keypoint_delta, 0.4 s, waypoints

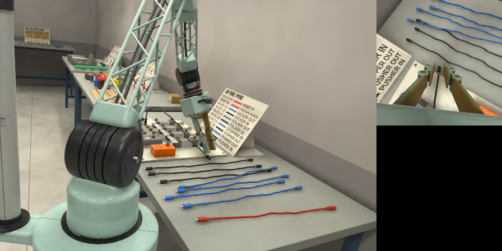R 155 469 1273, 41 89 -18, -67 16 -73, 30. Base. Camera 534, 4 29 96, 99 -13 0

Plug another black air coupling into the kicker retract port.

R505529497500500504500501504 B500500500
